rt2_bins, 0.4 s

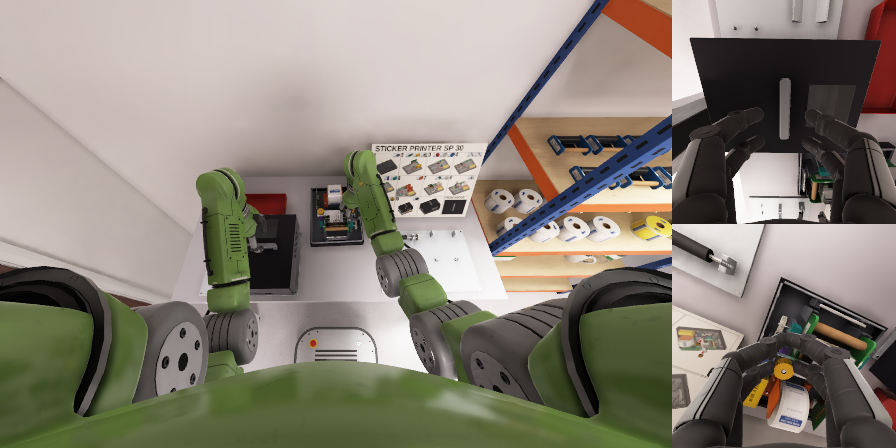R 550 -67 110, 0 0 -100, -46 89 1, 0, tips 18 -2 145, 18 7 146, -18 15 145, -18 -17 145. L 412 253 182, 0 0 -100, 100 0 0, 46, tips 18 31 147, 18 -31 146, -18 -31 147, -18 31 146. Base. Head 0 60. Camera 98 0 822, 50 0 -87, 0 -100 0

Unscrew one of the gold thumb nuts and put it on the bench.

0 130 127 128 128 128 147 255 128 128 128 128 128 128 128 128 128 128 128 128 128 128 128 128 128 128 161 128 128 128 128 128 128 128 128 128 128 128 128 128 128 128 128 128
